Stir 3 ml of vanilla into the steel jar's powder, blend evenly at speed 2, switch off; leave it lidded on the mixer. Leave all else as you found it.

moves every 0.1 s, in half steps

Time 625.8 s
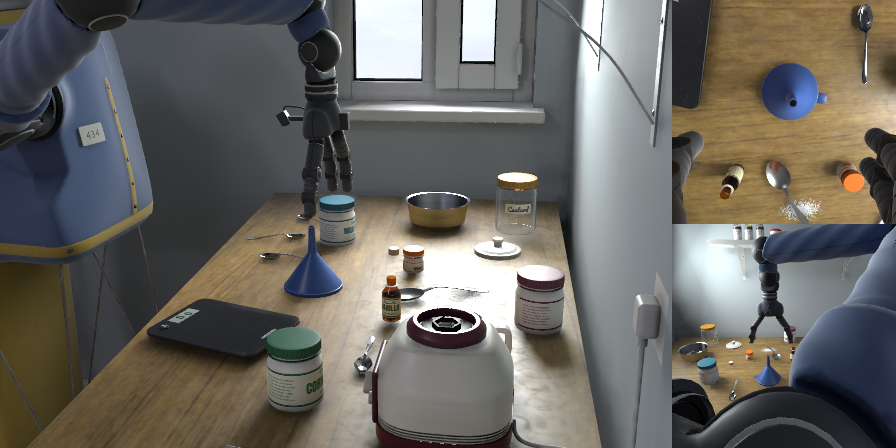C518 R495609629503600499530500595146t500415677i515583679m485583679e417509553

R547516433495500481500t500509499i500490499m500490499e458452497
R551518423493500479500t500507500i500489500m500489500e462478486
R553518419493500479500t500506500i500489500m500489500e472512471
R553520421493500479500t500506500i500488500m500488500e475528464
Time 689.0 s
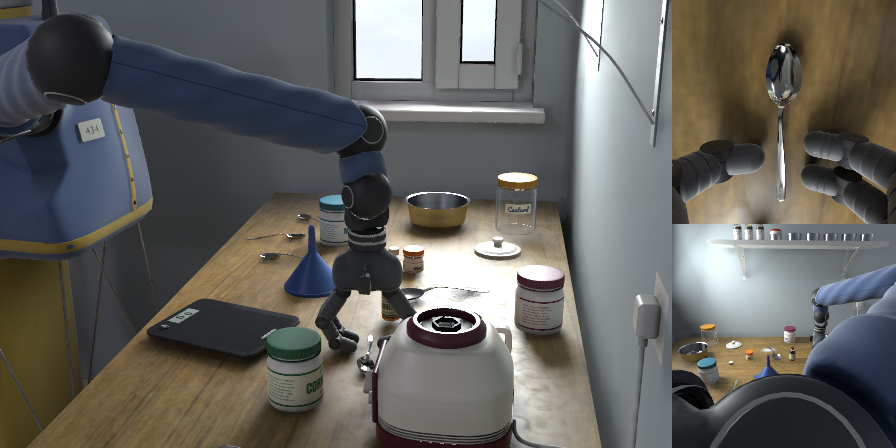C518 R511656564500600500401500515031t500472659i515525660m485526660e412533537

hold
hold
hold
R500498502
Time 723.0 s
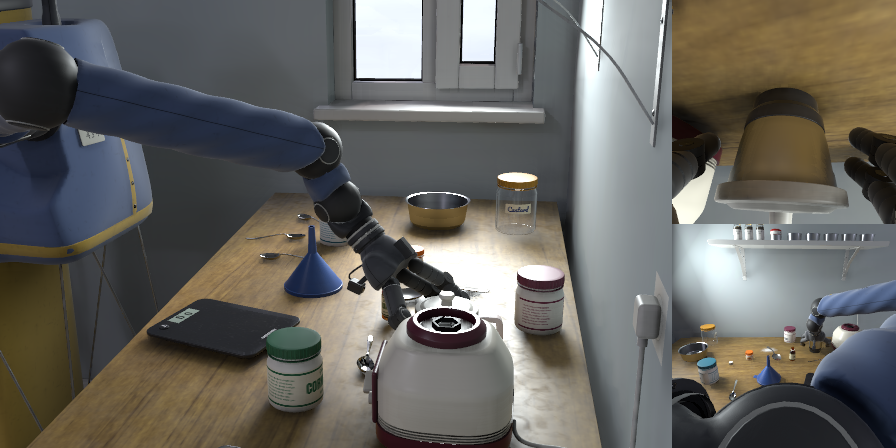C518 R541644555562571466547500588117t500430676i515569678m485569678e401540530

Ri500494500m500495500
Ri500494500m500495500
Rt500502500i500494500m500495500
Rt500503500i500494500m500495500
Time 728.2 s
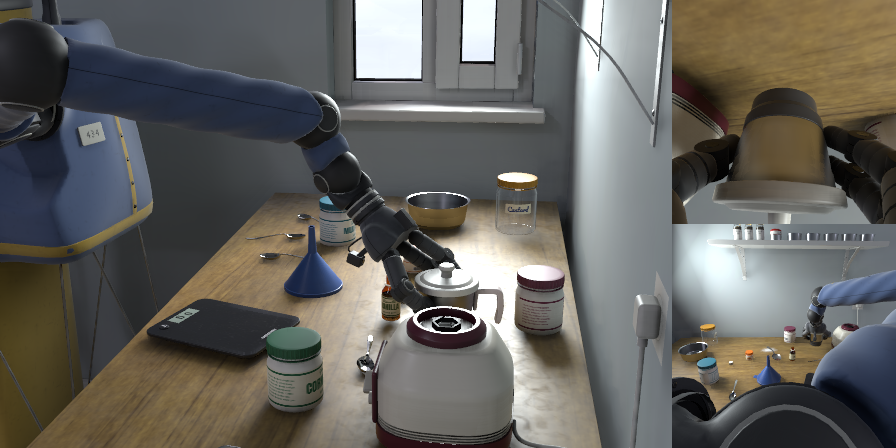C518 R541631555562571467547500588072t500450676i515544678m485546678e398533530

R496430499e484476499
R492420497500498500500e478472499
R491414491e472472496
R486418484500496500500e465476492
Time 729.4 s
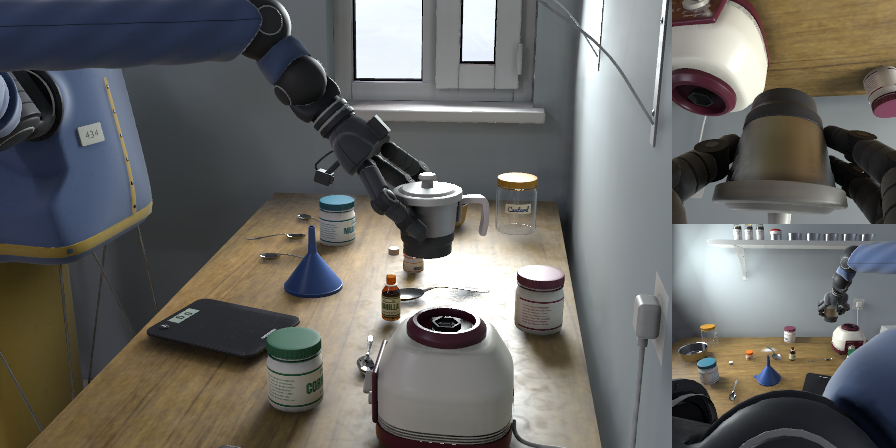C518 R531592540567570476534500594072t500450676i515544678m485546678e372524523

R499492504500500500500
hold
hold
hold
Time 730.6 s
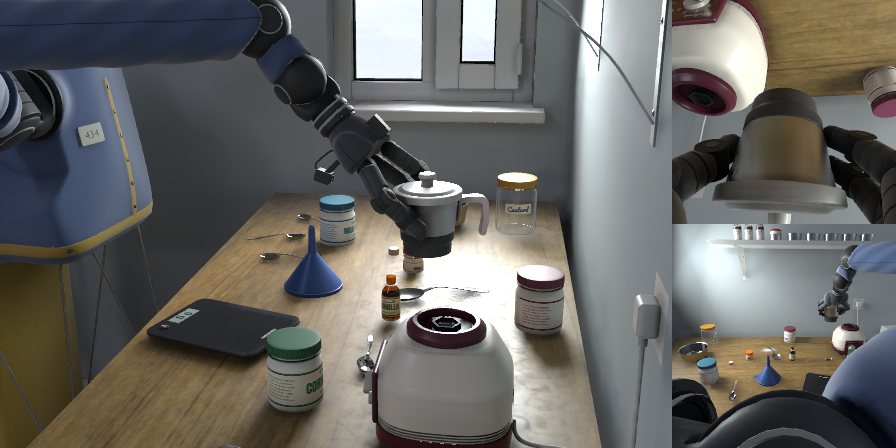C518 R531592540566571476535500594072t500450676i515544678m485546678e372524523

hold
R499498482
R501502458
R501506439
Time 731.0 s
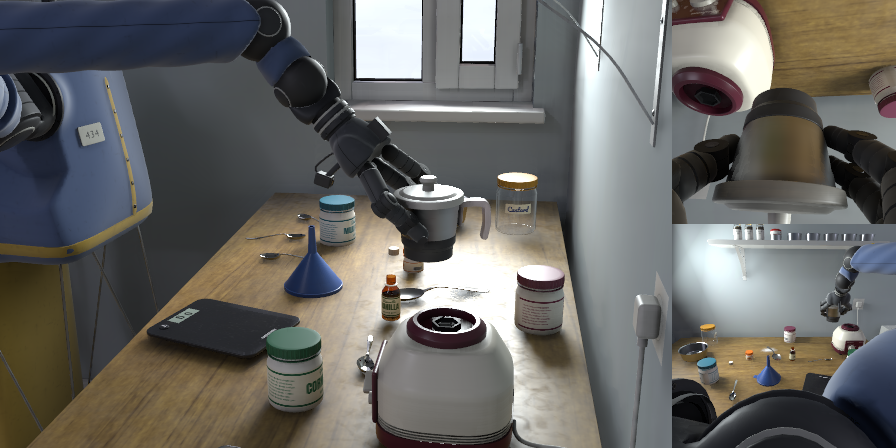C518 R531593535566571475535500594072t500450676i515544678m485546678e371525522

R504506434e487520490
R503506432e489520490
R502504434e491520491
R502506434e493518493
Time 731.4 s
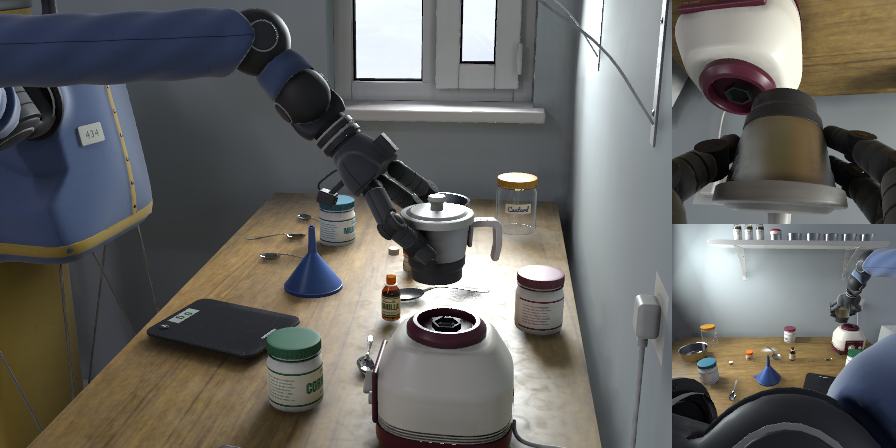C518 R533595520566571476534500594072t500450676i515544678m485546678e368529520

R502506434e495518493
R501504441e497518493
R502504452e499514496
R500508472
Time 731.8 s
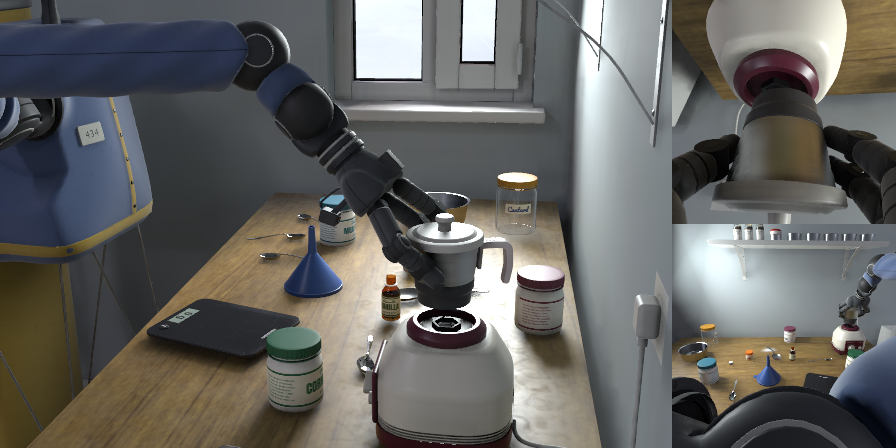C518 R534598506566571476534500594072t500450676i515544678m485546678e367531519

R500512490
R498514498
R498514502
R497512504
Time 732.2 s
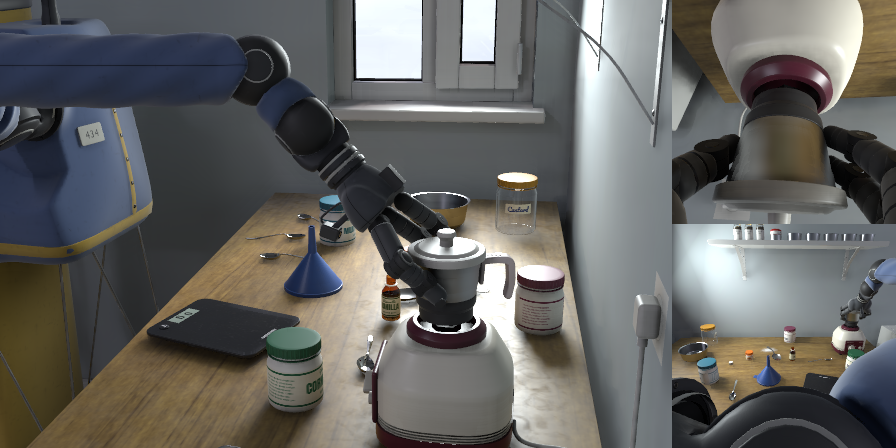C518 R534602504566571476535500594072t500450676i515544678m485546678e367533519

R499510504
R499508504
R497508504
R498508502
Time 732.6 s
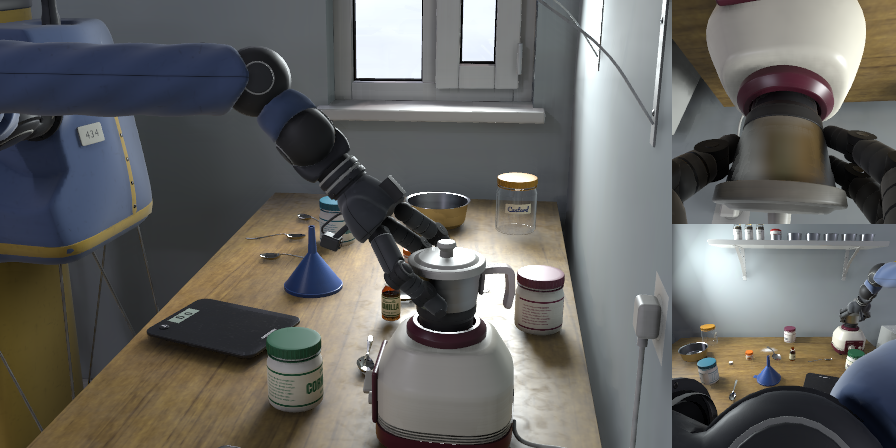C518 R534606504566571475535500594072t500450676i515544678m485546678e368535519

R498506502
R497502504
hold
hold
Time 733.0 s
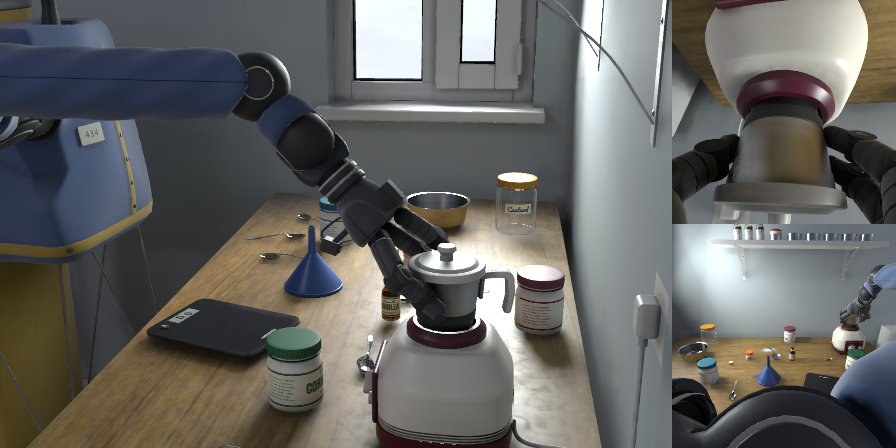C518 R534607504566571475535500594072t500450676i515544678m485546678e368535518

hold
hold
hold
hold
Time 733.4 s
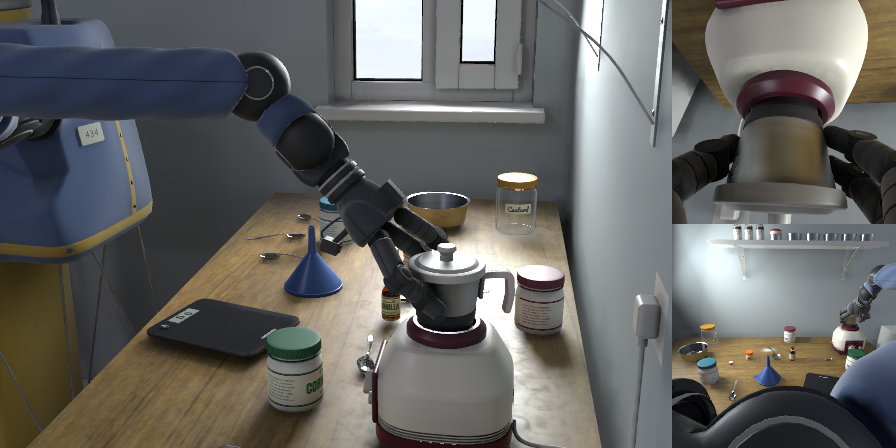C518 R534607504566571475535500594072t500450676i515544678m485546678e368535518

hold
hold
hold
hold
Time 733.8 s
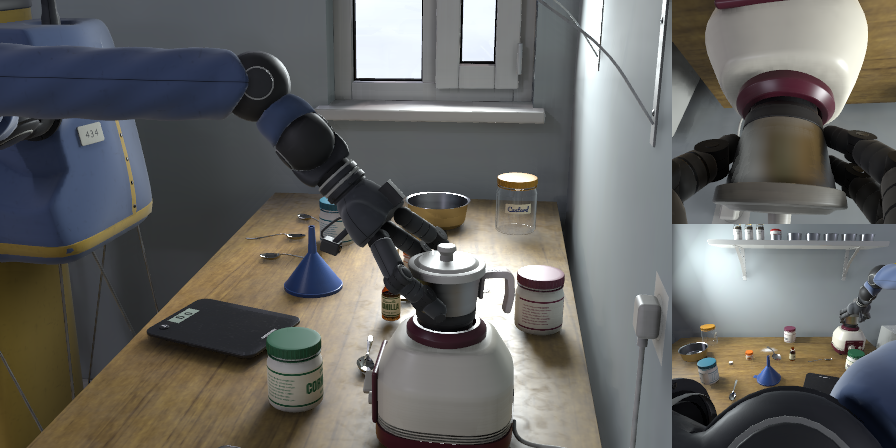C518 R534607504566571475535500594072t500450676i515544678m485546678e368535518

hold
hold
R500502502
Rt500522497i500485498m500484498
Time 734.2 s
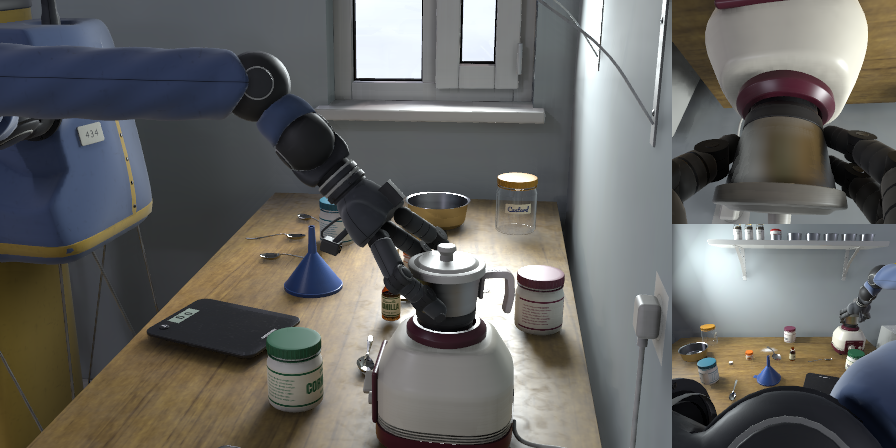C518 R534607504566571475535500594072t500450676i515544678m485546678e368535518

Rt500500501i500506501m500504501
Rt500483501i500522501m500520501
Rt500479500i500525500m500523500
Rt500480499i500521499m500520499
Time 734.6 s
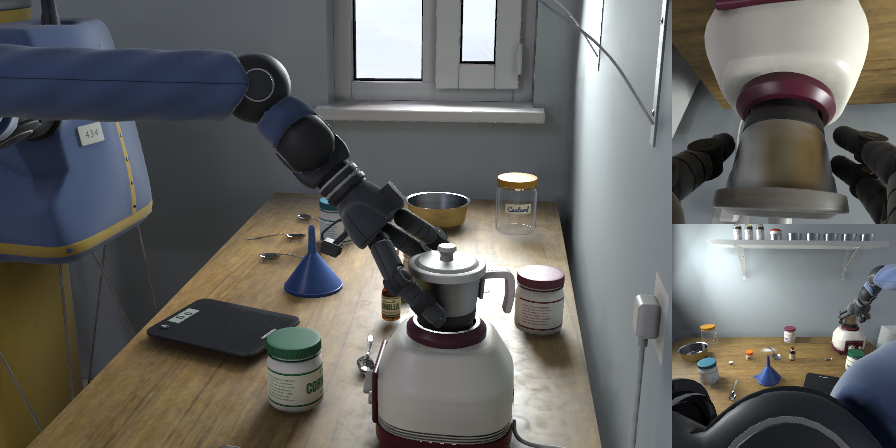C518 R534608504566571475535500594101t500437677i515561679m485561679e368536518

Rt500492499i500508499m500508499
hold
Rt500501500m500499500
hold
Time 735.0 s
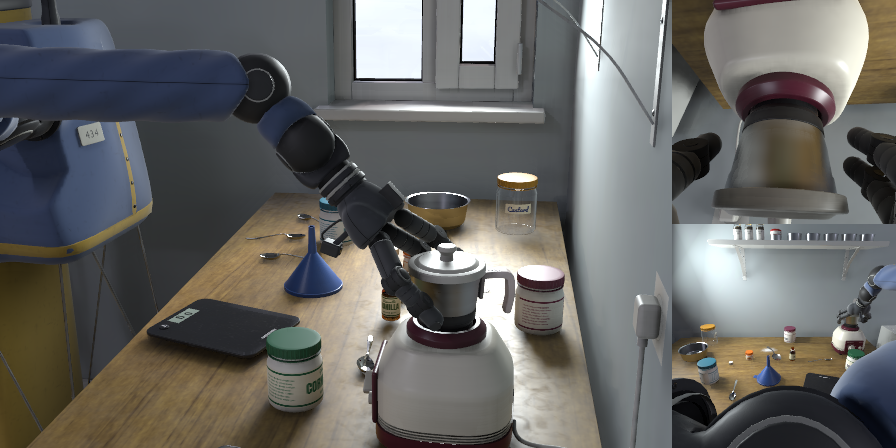C518 R534607504566571475535500594117t500430677i515569678m485569678e368536518

R497496504
R485482508
R467466515e472492496
R444460524e453492493
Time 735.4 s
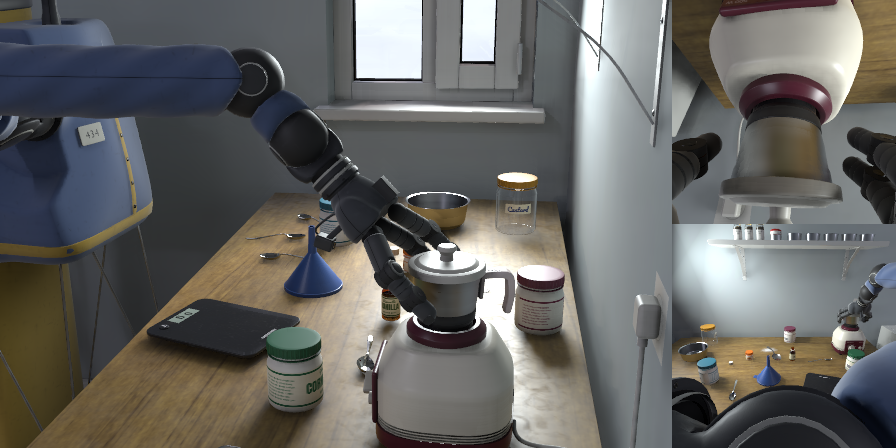C518 R531604505567570475535500594116t500430677i515569678m485569678e364535518

R427466529
R414484533
R409502536
R405514538e423534486
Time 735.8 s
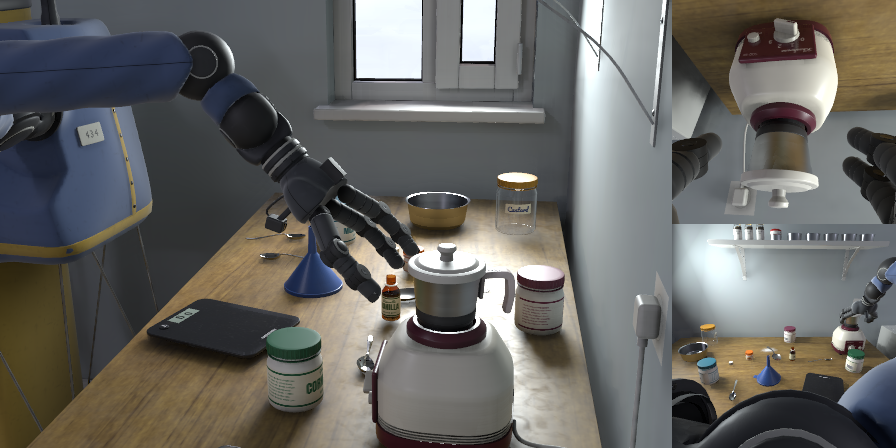C518 R513601512567570475535500594116t500430677i515569678m485569678e348538515

R405518538501498504500t500498500i500502500m500502500e423530490
R409526540503496507500e430530493
R415538539504496511500e444532495
R421546540504494515500
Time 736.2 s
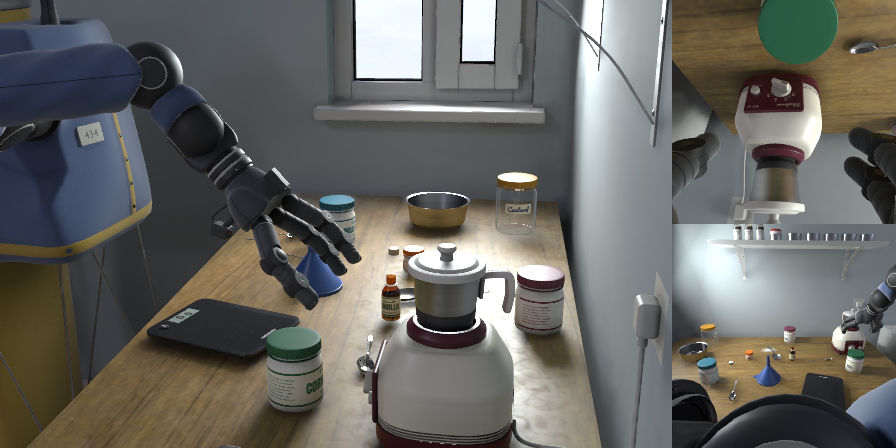C518 R493607520565573477533500594119t500428677i515570678m485570678e332545513

R423552540505494517500
R427552537505494517500
R432548534506494515500
R445538528504494513500
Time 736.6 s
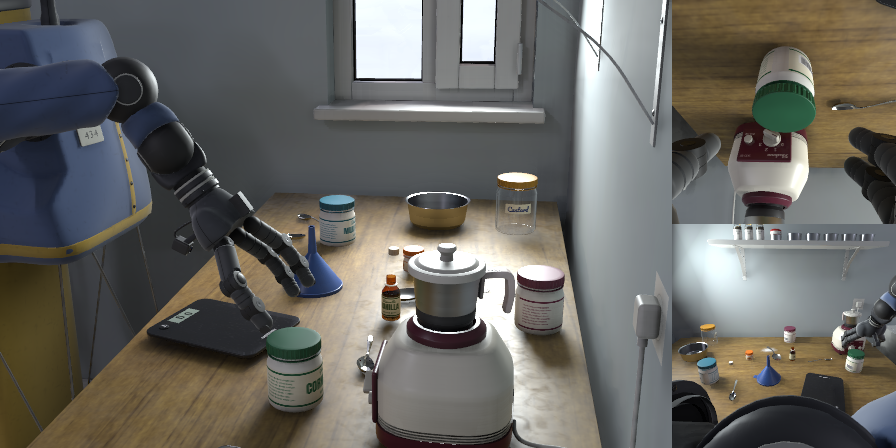C518 R477619527558580482529500596120t500428677i515570678m485570678e324551512

R460526522504496511500
R477514515
hold
hold
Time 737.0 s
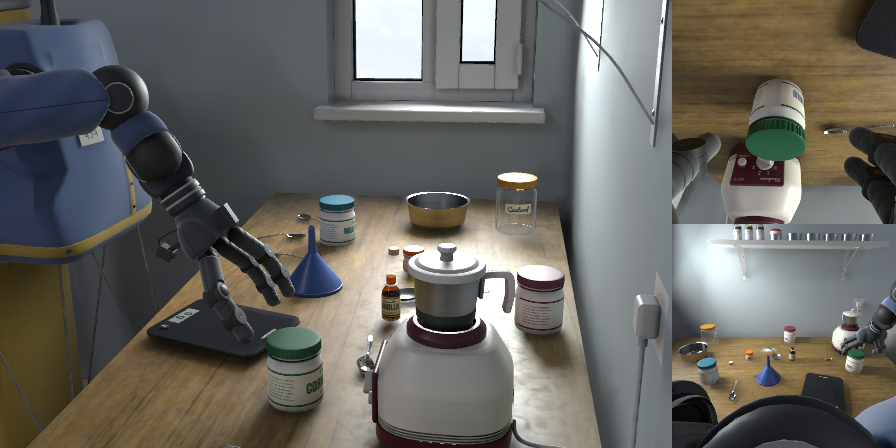C518 R472623530554583485527500596120t500428677i515570678m485570678e322553512

hold
hold
hold
hold
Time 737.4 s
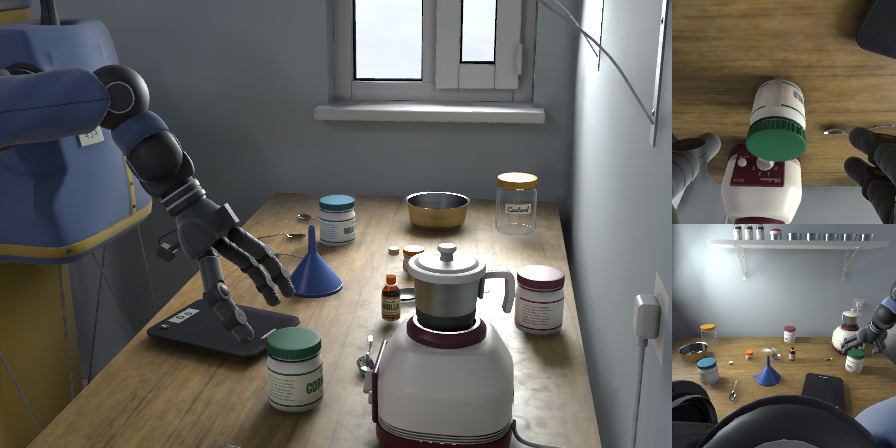C518 R472623530554583485527500596120t500428677i515570678m485570678e322553512

hold
hold
hold
hold
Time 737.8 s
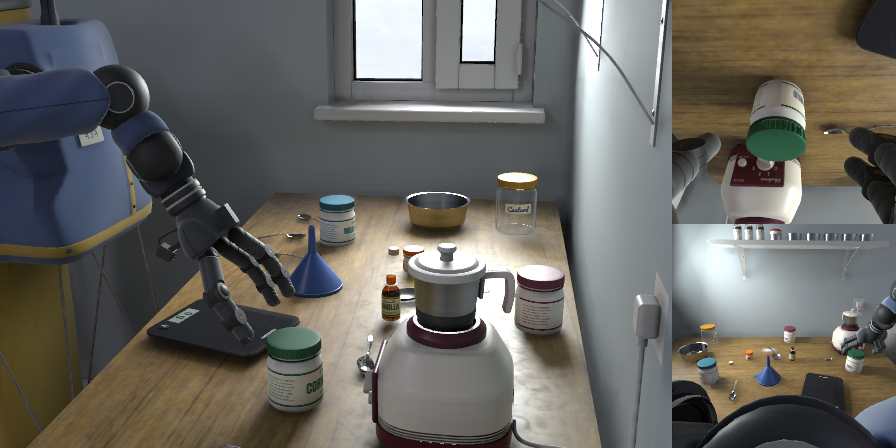C518 R472623530554583485527500596120t500428677i515570678m485570678e322553512

hold
hold
hold
hold
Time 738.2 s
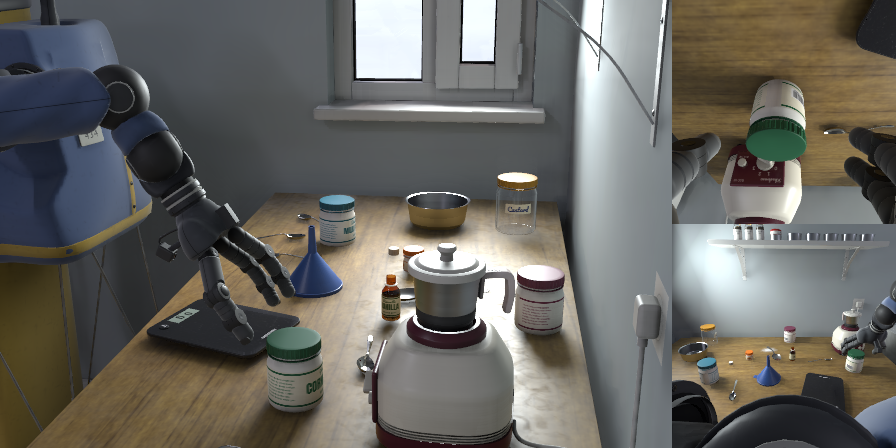C518 R472623530554583485527500596120t500428677i515570678m485570678e322553512

R509512495
R520530489e512494500
R529544484e518494499
R533544483498498500500e523500497
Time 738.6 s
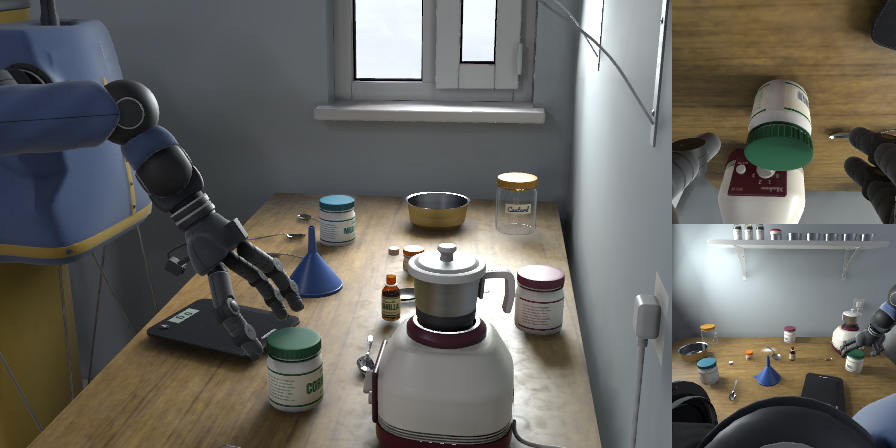C518 R476629528554583485527500596120t500428677i515570678m485570678e326552512

R528542486e523516496
R526536492e517518497
R521532495e514512498
R519524497e514508498
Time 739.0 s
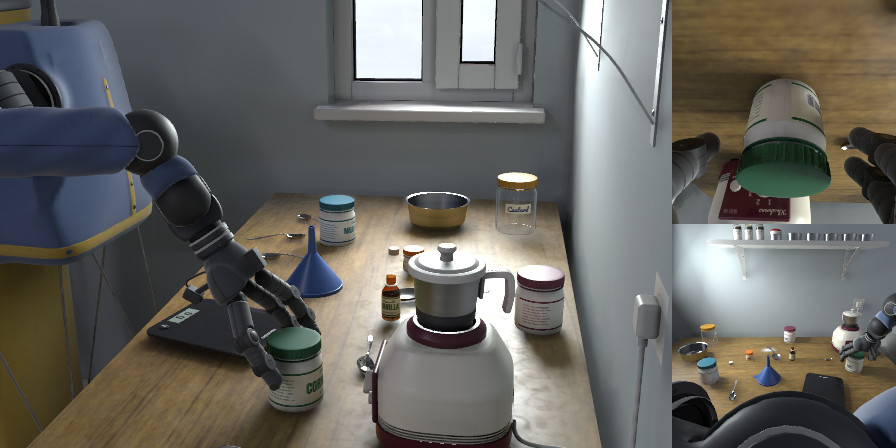C518 R482638525554583485526500597120t500428677i515570678m485570678e331553512

R510512500e511508498
R502504502e502508498
Re498506500
Rt500505500i500497500m500497500
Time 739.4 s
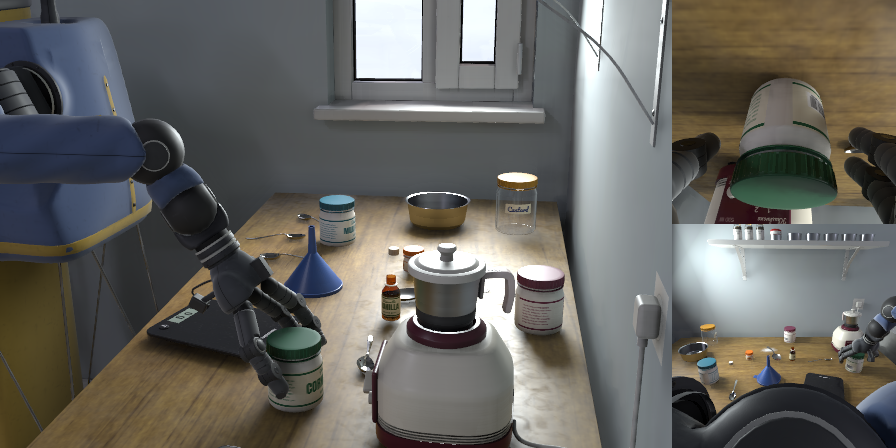C518 R483641525554583485526501597120t500428677i515570678m485570678e333554511

Rt500506500i500496500m500496500
Rm500496500
Ri500496500m500496500
Ri500496500m500496500
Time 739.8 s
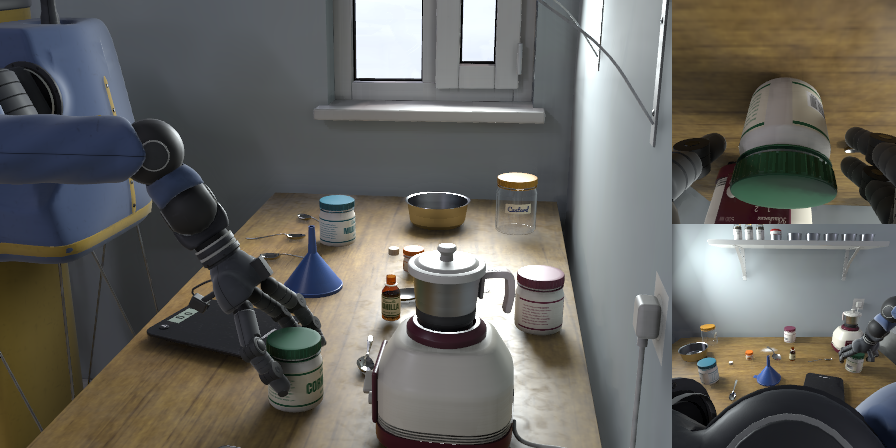C518 R483641525554583485526500597110t500434677i515567678m485566678e333554512

Rt500501500i500496500m500496500
Rt500502500i500496500m500495500
Rt500503500i500496500m500495500
Rt500503500i500496500m500495500
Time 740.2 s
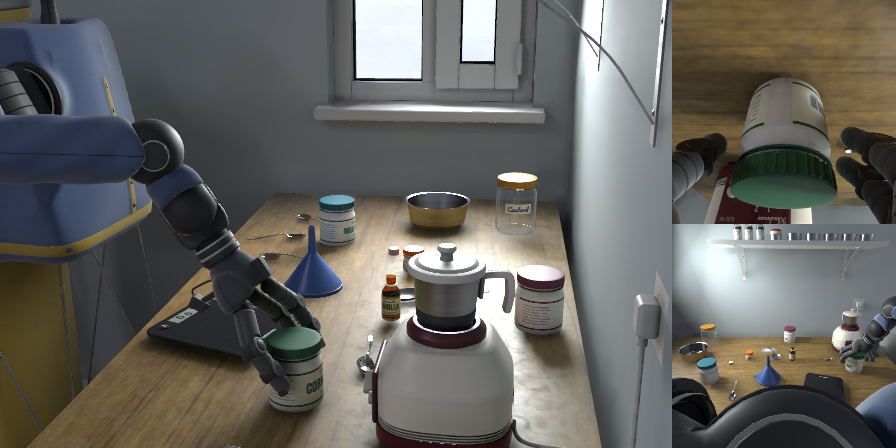C518 R483641525554583485526500597103t500435677i515562678m485561678e333554511

Rt500503500i500495500m500495500
Rt500503500i500495500m500495500
Rt500503500i500495500m500495500
Rt500504500i500495500m500495500
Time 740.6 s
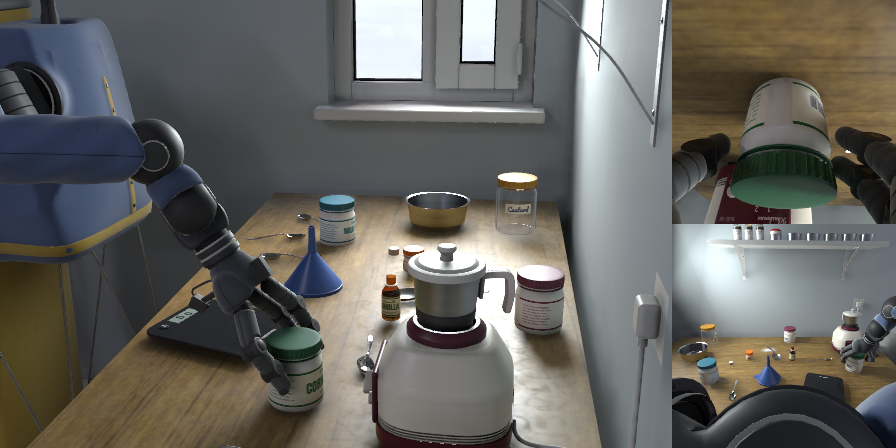C518 R483641525554583485526500597095t500439676i515557678m485555678e333554511

Rt500504500i500495500m500495500
Rt500504500i500495500m500495500
Rt500503500i500495500m500495500
Rt500504500i500495500m500495500
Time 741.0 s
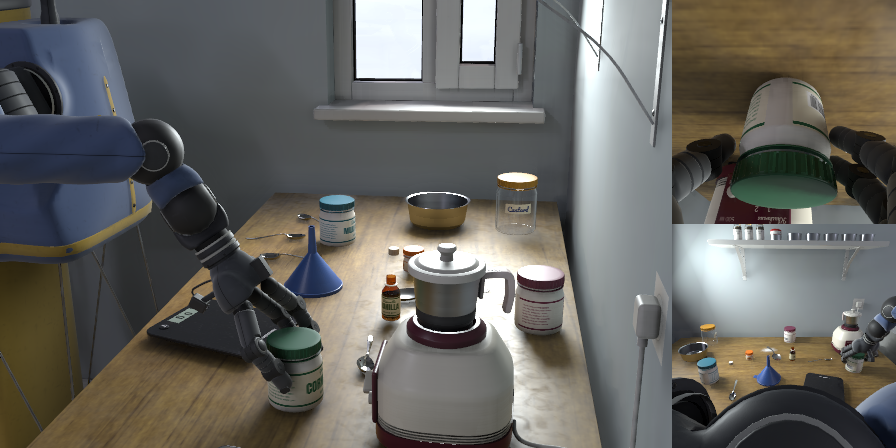C518 R483641525554583485526500597085t500443676i515551678m485550678e333554511

Rt500505500i500495500m500495500
Rt500505500i500495500m500495500
Rt500505500i500495500m500495500
Rt500505500i500495500m500495500
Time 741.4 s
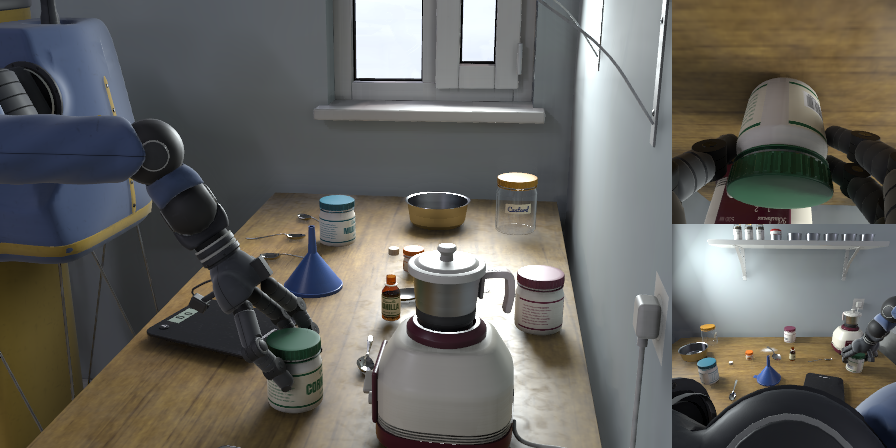C518 R483641525554583485526500597075t500448676i515547678m485545678e333554511

Rt500501500i500499500m500499500
Rt500510499i500493499m500493499
Rt500520497i500486497m500486497
Rt500527495i500480496m500480496
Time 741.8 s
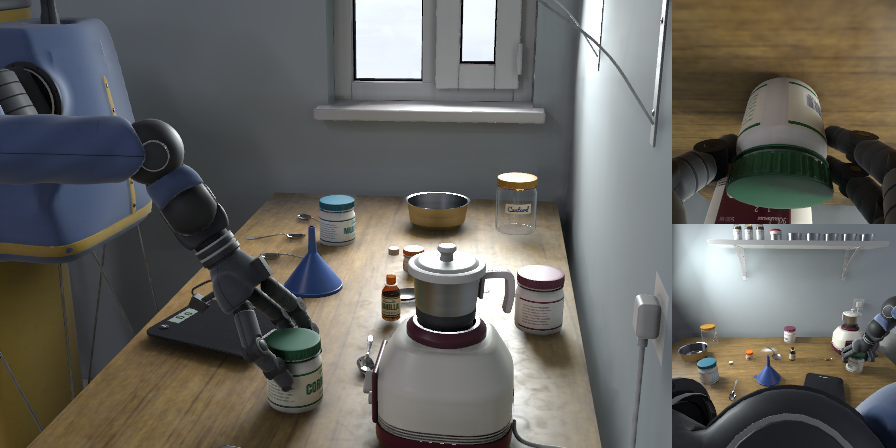C518 R483641525554583485526500597072t500450676i515545678m485543678e333554511

hold
Rt500527495i500479496m500480496
hold
hold
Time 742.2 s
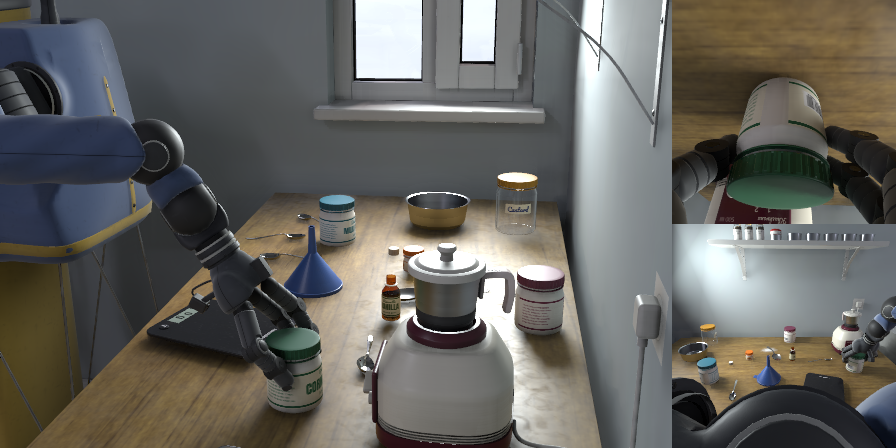C518 R483641525554583485526500597071t500451676i515545678m485543678e333554511

hold
hold
R500490502
R500484502
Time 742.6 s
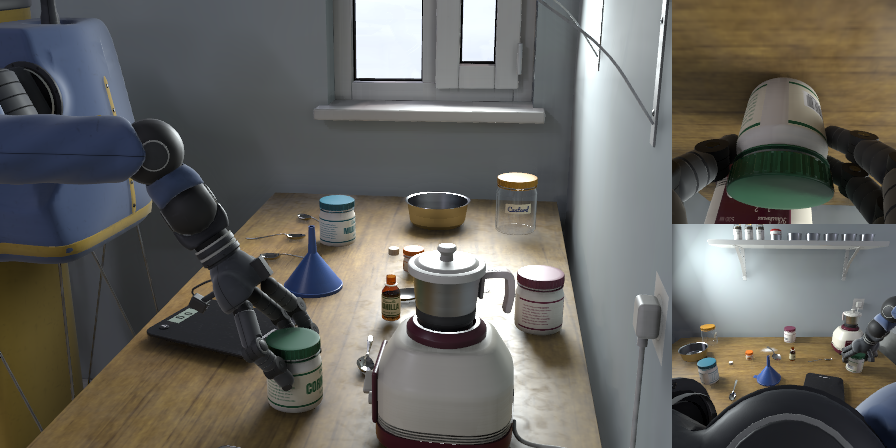C518 R483640525554583485526500597071t500451676i515545678m485543678e333554512

R498480502
R497478504
hold
R500492502
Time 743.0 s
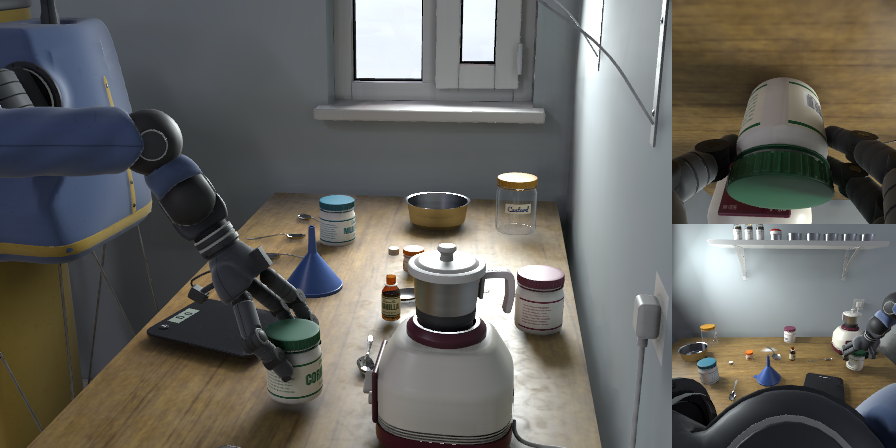C518 R483637525554583485526500597071t500451676i515545678m485543678e332553512

R500496502
hold
hold
hold
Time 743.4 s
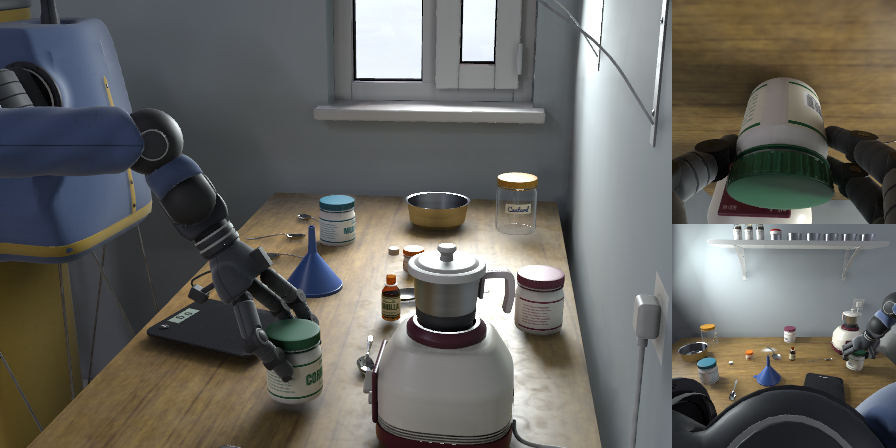C518 R483637525554583485526500597071t500451676i515545678m485543678e332553512

hold
hold
hold
hold
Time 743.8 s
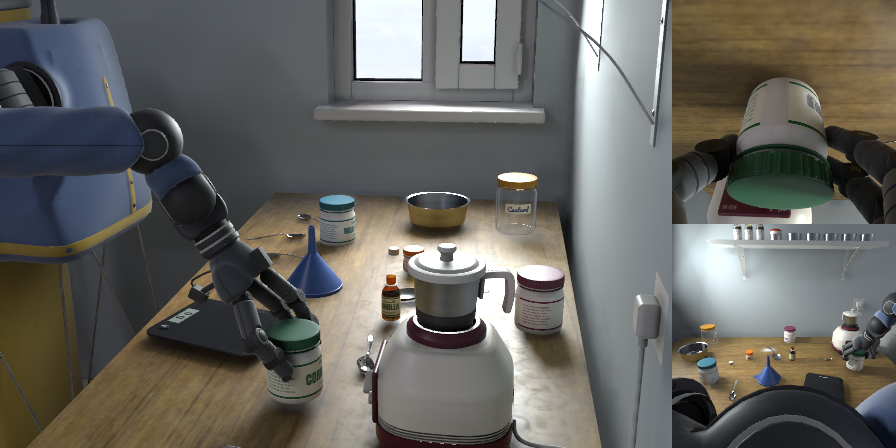C518 R483637525554583485526500597071t500451676i515545678m485543678e332553512

hold
hold
hold
hold
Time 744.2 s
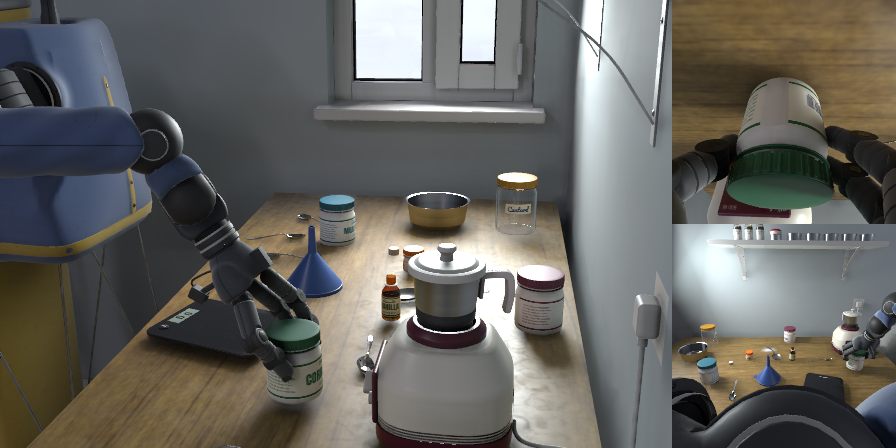C518 R483637525554583485526500597071t500451676i515545678m485543678e332553512

hold
hold
R477494506
R452494511
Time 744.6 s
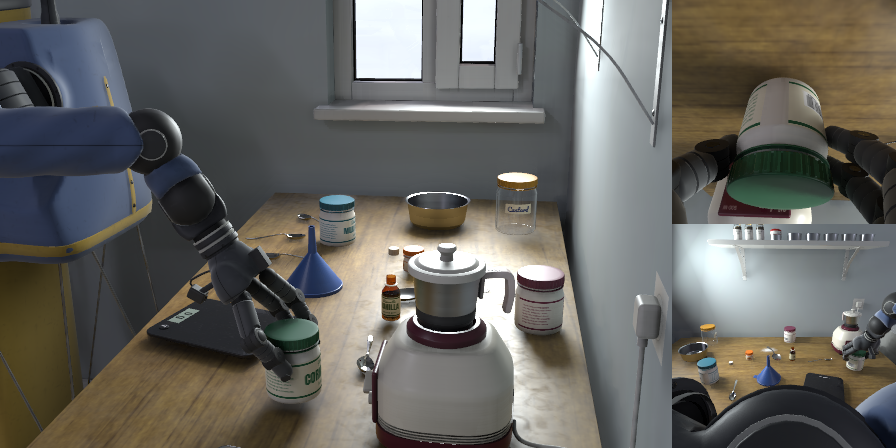C518 R482637525554583485526501596071t500451676i515545678m485543678e330554512

R429494513
R417494515
R410494516
R410494516
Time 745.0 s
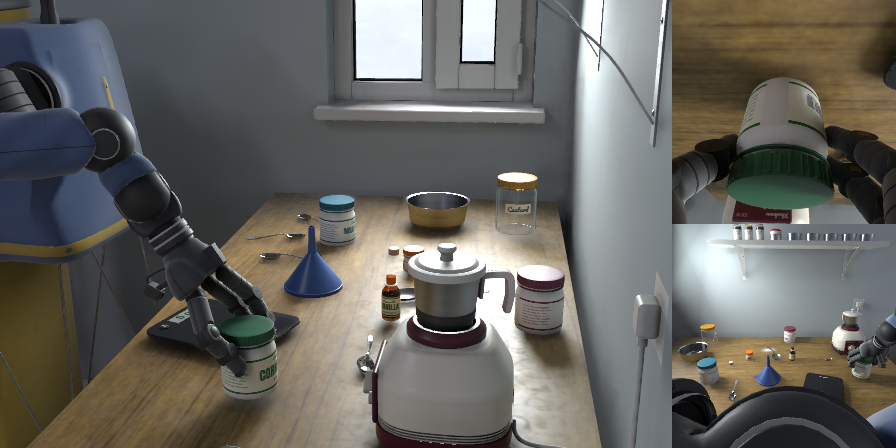C518 R465636528554583485526501596071t500451676i515545678m485543678e313563513

R414494517
R427494515502500500500
R444500511
R462504508e464530512
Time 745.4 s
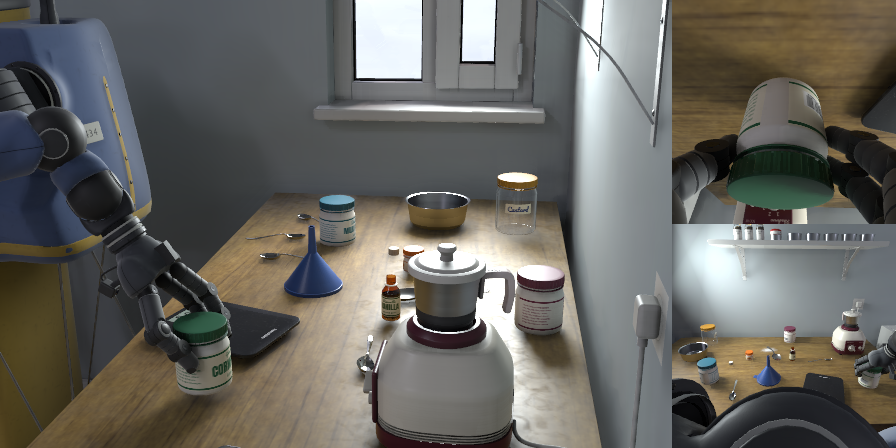C518 R449636530555582485526500596071t500451676i515545678m485543678e298571516

R481510505e481520507
R493516503e491510505
R499514504e495504503
R499510504e495506503
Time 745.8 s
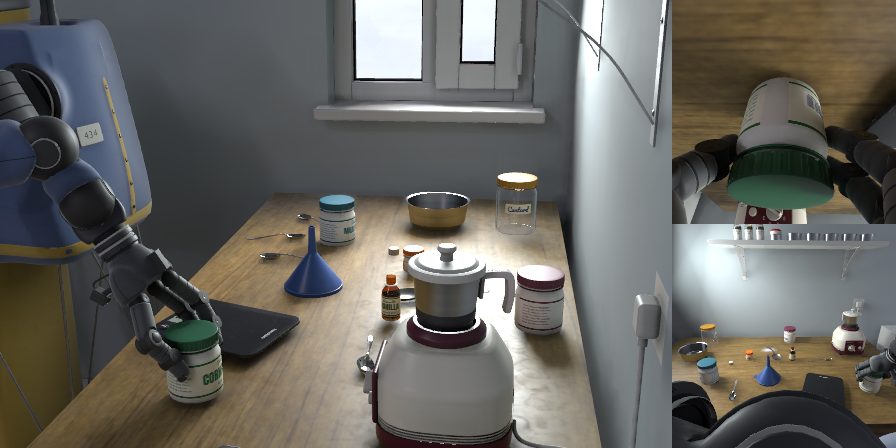C518 R446640531554583486526500597071t500451676i515545678m485543678e296574517

R498504502
Rt500520497i500484498m500485498
Rt500507500i500494500m500495500
Rt500499500i500501500m500501500
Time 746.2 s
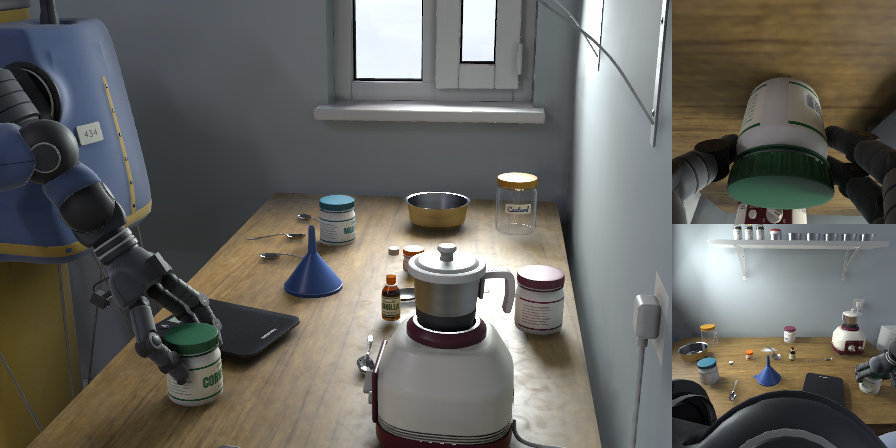C518 R446641531554583485526500596071t500450676i515545678m485543678e295574517

Rt500498500i500502500m500502500
Rt500497500i500503500m500503500
Rt500496500i500504500m500504500
Rt500488500i500512500m500516500
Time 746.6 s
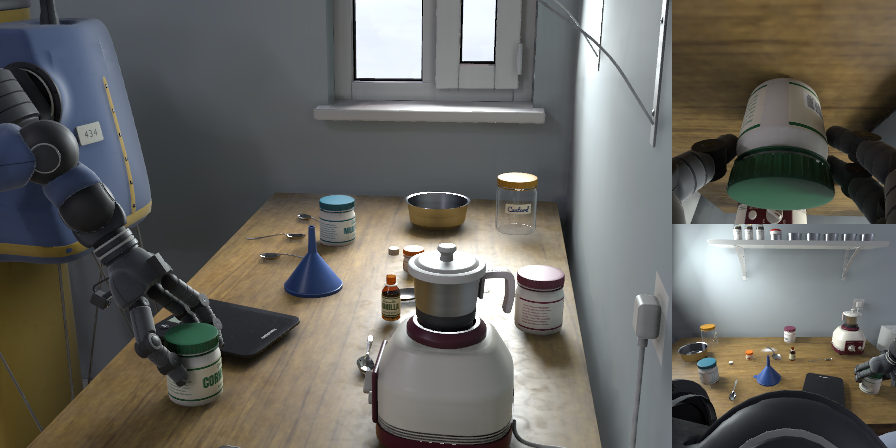C518 R446641531554583486526500596078t500447676i515548678m485546678e295574517

Rt500482500i500519500m500522500
Ri500518500m500520500
hold
hold
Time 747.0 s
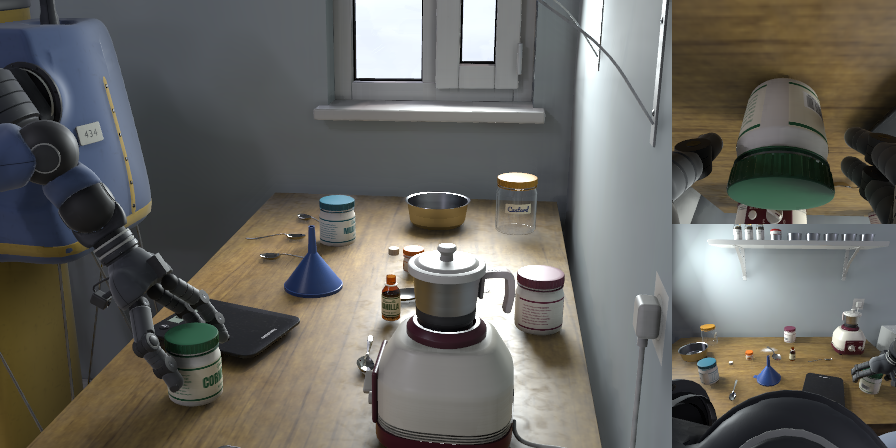C518 R446641531554583486526500596116t500430677i515568678m485568678e295574517

hold
hold
hold
hold
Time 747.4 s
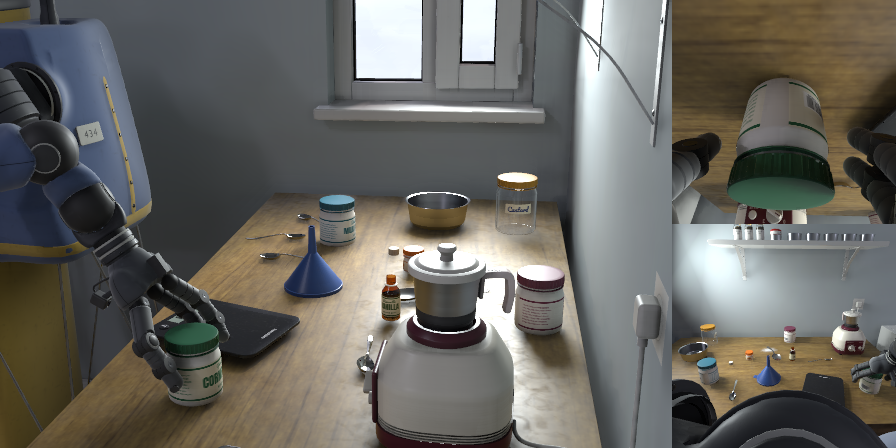C518 R446641531554583486526500596117t500429676i515569678m485569678e295574517

hold
hold
hold
hold
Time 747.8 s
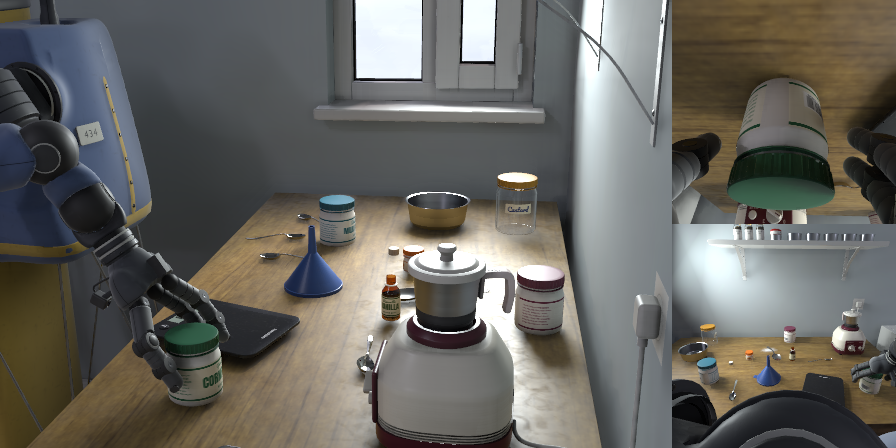C518 R446641531554583486526500596117t500429676i515569678m485569678e295574517

hold
hold
hold
hold
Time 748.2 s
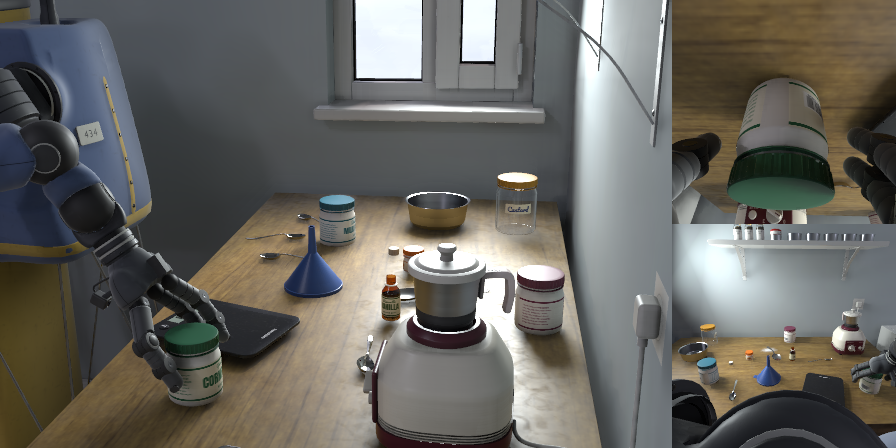C518 R446641531554583486526500596117t500429676i515569678m485569678e295574517

hold
hold
R504472501
R512446500498500500500t500507500i500496500m500497500
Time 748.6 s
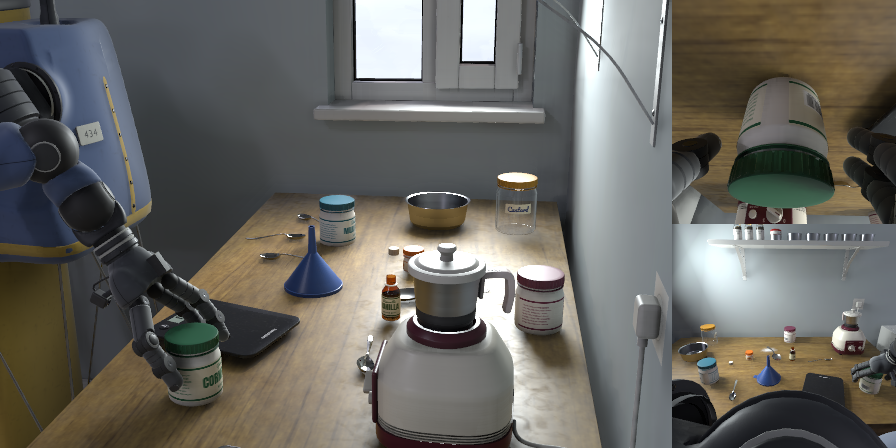C518 R447639530554583486526500597117t500429676i515569678m485569678e296574517

R525426496493498503500t500515500i500489500m500489500
R540422492485494504500i500489500m500489500
R559444487470490507500t500508500i500489500m500489500
R572472481456484511500i500488500m500489500
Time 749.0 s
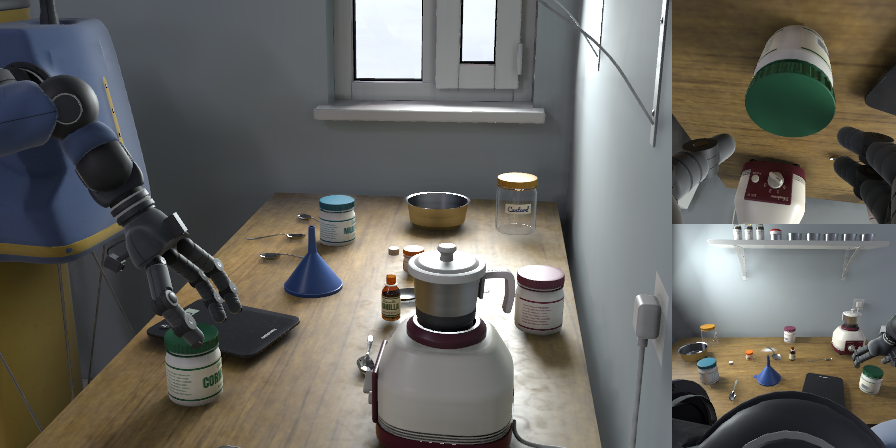C518 R455625528553582478522512597093t500443676i515558678m485559678e308564514

R582490481447480514500t500502500i500488500m500488500e615424488
R582500481441478515500t500504500i500488500m500488500
R576508482439476515500t500507500i500488500m500488500
R568522482439476515500t500510500i500488500m500488500
